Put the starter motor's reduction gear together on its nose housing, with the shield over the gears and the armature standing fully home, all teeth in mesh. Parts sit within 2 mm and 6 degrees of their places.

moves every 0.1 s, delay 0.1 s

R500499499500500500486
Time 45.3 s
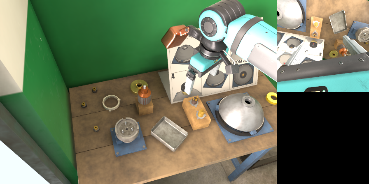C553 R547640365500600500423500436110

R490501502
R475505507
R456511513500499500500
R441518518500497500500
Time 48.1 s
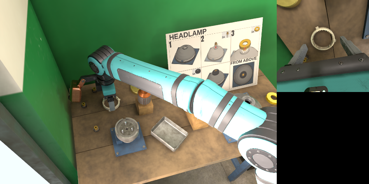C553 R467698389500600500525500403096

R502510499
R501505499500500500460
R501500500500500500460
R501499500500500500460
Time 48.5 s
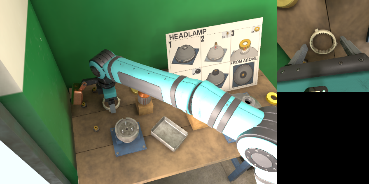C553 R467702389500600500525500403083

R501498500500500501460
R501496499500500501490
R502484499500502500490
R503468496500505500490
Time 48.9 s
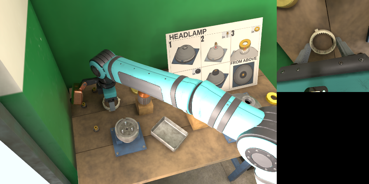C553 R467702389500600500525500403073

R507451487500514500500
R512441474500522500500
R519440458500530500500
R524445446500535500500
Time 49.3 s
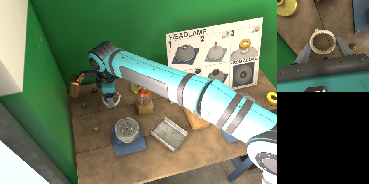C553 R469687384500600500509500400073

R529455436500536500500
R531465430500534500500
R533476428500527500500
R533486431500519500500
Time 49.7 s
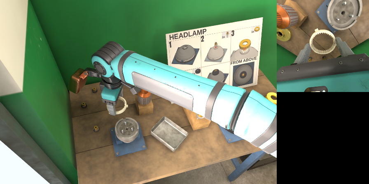C553 R478673364500600500470500404073

R527499446
R519509463499505500500
R511511481
hold
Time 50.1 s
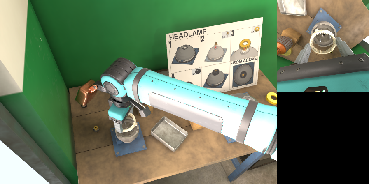C553 R486673347500600500458500409073

hold
R501499499
hold
hold
hold
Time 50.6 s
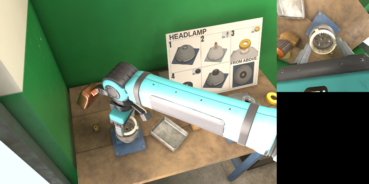C553 R487675346500600500458500409073

hold
R502497500
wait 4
R502503500500501500500
R502507500500502500500
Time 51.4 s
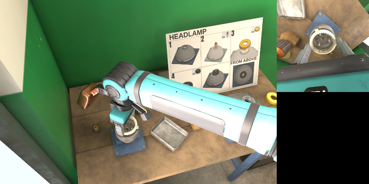C553 R487674346500600500458500409073

R502510500
R501510500
hold
R501503500
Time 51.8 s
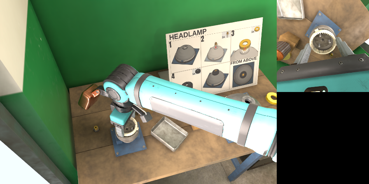C553 R487677346500600500457500410073

hold
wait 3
R501499500
R501502500
R501505500
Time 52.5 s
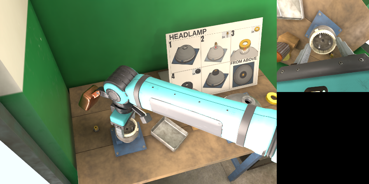C553 R487678346500600500457500410073

R501507500
R501507500
R501505500
hold
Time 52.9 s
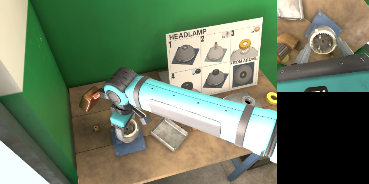C553 R487680347500600500457500410073

hold
R502502500500500500514
R502502500500500500513
hold
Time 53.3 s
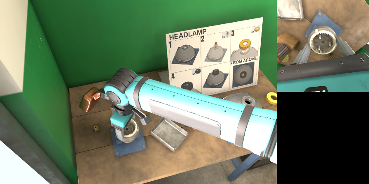C553 R487681346500600500457500410085

R502501500
R501499500500501500500
R500489501500505500500
R497478502500511500500
R486473505500523501500
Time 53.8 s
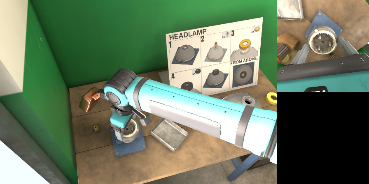C553 R487681347500600500456500410086

R473476508500535501500
R460488511500543500500
R452499514500547500460
R449510515500548500460
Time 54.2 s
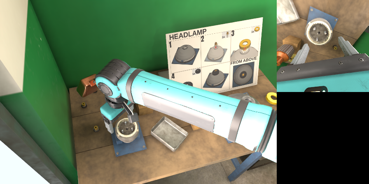C553 R480673349500600500429500429086

R449520515500549500465
R452533513500548500500
R457544511500545500500
R471546508500535501500
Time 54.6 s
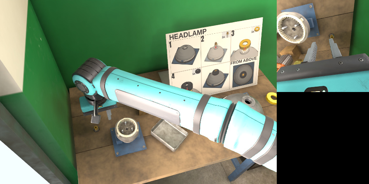C553 R463679354500600500403500476036

R484540505500523501500
R495526502500512501500
hold
hold
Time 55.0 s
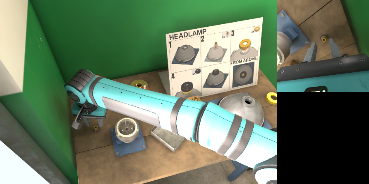C553 R455693356500600500400500508036

hold
hold
hold
R501506501
R501513502
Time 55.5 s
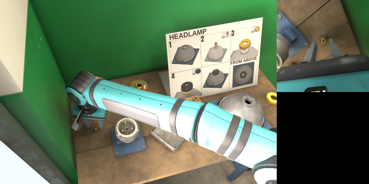C553 R455694356500600500400500509036

R501517503
R501515502
R501509501
R501503500500500500464
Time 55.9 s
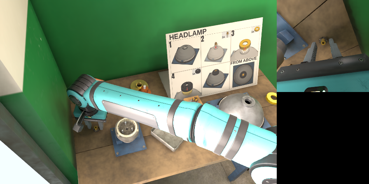C553 R455699356500600500400500509036

R501500500
hold
hold
R501496500
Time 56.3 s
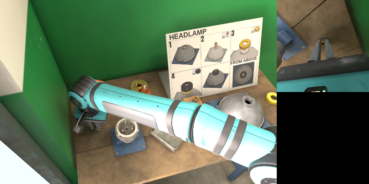C553 R455700356500600500400500509013

R503484500500503500500
R506469499500508500500
R516452496501517500500
R528441491500527500500
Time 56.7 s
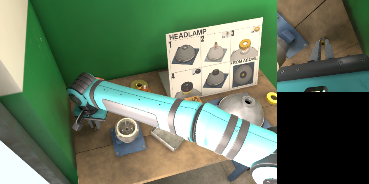C553 R456695356500600500401500514013

R542439486500536500500
R554443482500543500500
R561453479500546500500
R563462479500547500500
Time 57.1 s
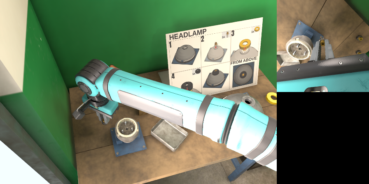C553 R469676352499600500414499552013

R562477480500547499500
R556490483499545499500
R541505488499535499500
R525515492499524499500
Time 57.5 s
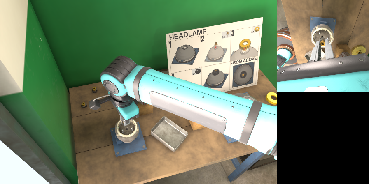C553 R488669346499600500451499587013

R512515496500513499500
hold
R503502499
hold
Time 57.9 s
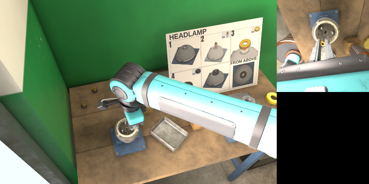C553 R492674345500600500466500594013

hold
R501500501500499500500
R501501502500498500500
R501504502
R502507501
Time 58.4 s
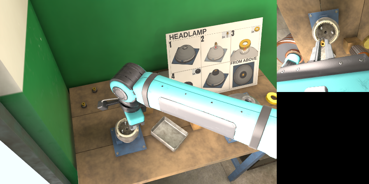C553 R492674345500600500465500594013

R502508500
R502509500
R502509500
R502508500500500500500
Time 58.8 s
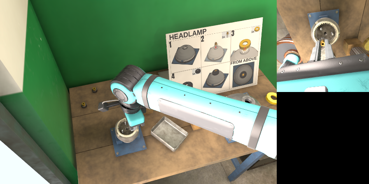C553 R492677345500600500464500593013

hold
hold
hold
R502501500500500500514
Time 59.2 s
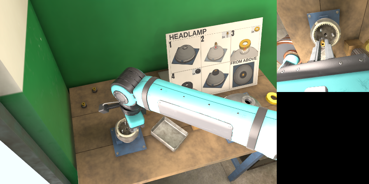C553 R492679345500600500464500593013

R502501500500500500511
hold
hold
R500497500
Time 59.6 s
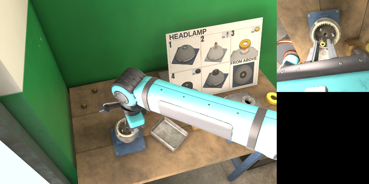C553 R492679345500600500464500593024

R496488503
R489480508
R474481521
R458489534499502501500
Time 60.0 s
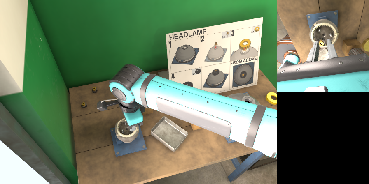C553 R490675347500600500464500593024

R445500544499507503500
R438505549498513506512
R436508548498518509500
R435510547498522511500
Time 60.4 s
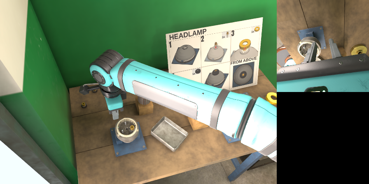C553 R473675360497600499472500596036

R435513545499525513500
R436518545499527514500
R439525544500529516500
R445532542501529516500
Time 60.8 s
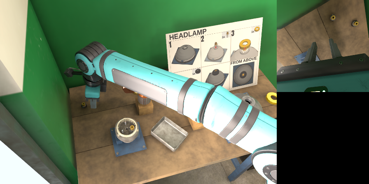C553 R451680375483599500499500600036

R460534531502524513500
R475531520502517509500
R489521509502510506500
R497510503501505503500
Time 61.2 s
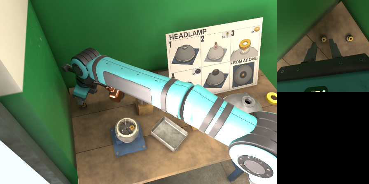C553 R438691384472596507524500597036

hold
hold
hold
R501499500
R500503501
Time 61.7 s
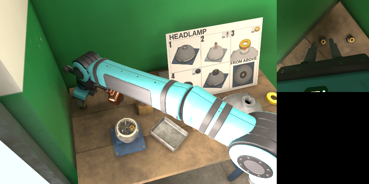C553 R438693385470595508527500596036

R498511501
R498517501
R498518501
R500514500
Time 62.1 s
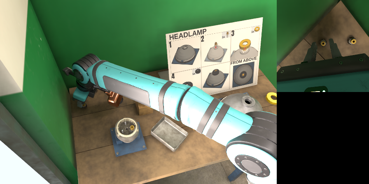C553 R437696385470595508527500596036

hold
hold
hold
R501498500500500500464
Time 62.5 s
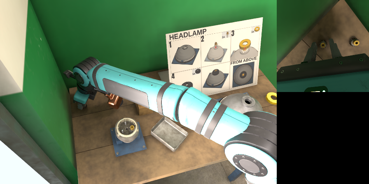C553 R437699385470595508527500596036

hold
hold
hold
R501497500
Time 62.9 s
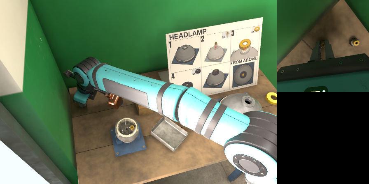C553 R437699385471595508527500596012

R502487499500499500500
R504474496500498500500
R511461490500496501500
R518455483500494501500
R521461480500493501500
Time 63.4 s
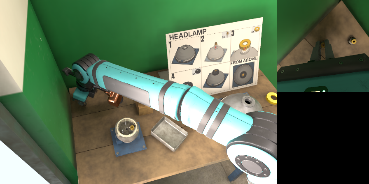C553 R438694384470595508525500597012

R520470481500494500500
R513483487
hold
hold
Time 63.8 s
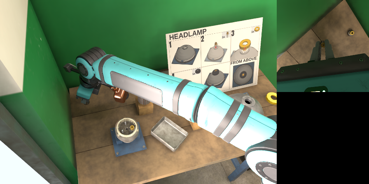C553 R444683378469595506519500598012

hold
R514489489500497500500
R528480477500494500500
R544472462500490500500
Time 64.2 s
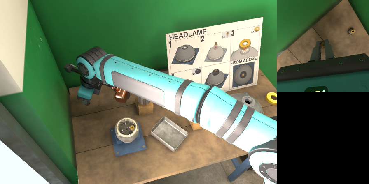C553 R445682377470595505517500599012

R553471452500488500500
R559475447500487500500
R562479444500486500500
R563484444500485500500
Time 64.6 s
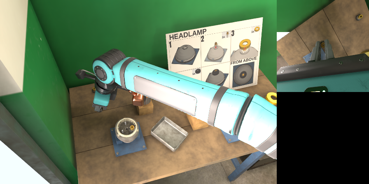C553 R462673362469595502504499600012

R560489446499485500500
R548499457499487499500
R534507470499490499500
R519510484
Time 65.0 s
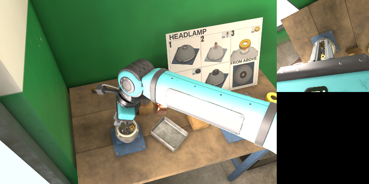C553 R480671346469595497488500599012

R509506493
R504501498500498500500
hold
hold
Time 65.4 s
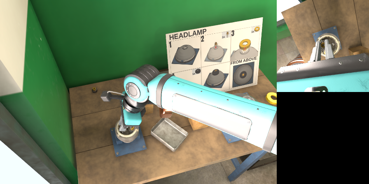C553 R483673343469595495484500599012

hold
R499498498
R497499497
R497502497
R498505498
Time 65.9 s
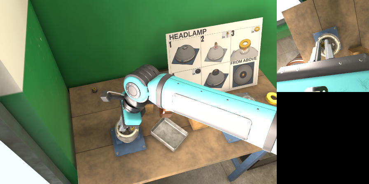C553 R482673343469595495484500599012

R500508499
R501508499
R501508500
R501508500
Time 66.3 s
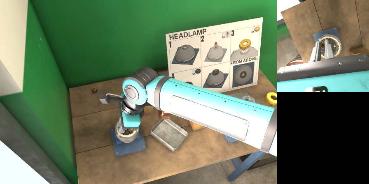C553 R482675342469595495484500599012

hold
hold
hold
R501499499
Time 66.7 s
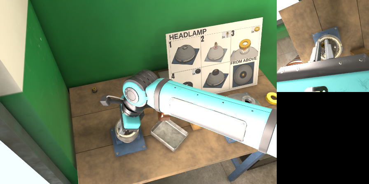C553 R482678342469595495484500599012

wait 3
R501499499500500500515
R501499499500500500511
hold
hold
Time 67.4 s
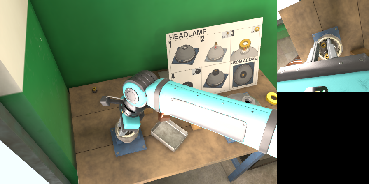C553 R482678342470595495484500599023

R501496501
R499486503501504500500
R496475508502509500500
R486471525505518500500
R476473544507527500500
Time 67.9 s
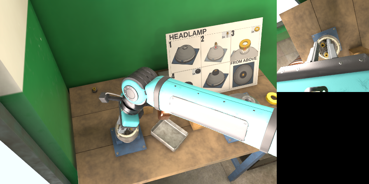C553 R481674344469595498489499599023

R468480561507529500500
R464487570507527500512
R463494573505519500500
R462501574504512500500
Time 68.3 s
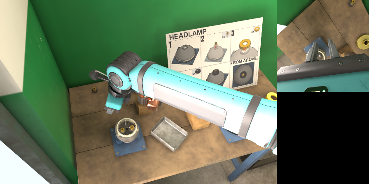C553 R471668362472595514519492598035

R462508573
R461514570
R462522567
R463530564
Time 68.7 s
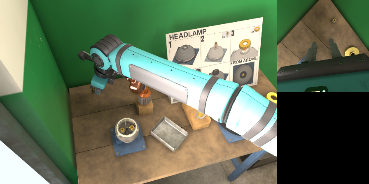C553 R458670386474595518526490596035

R468541556
R474549546
R484548530
R493540516
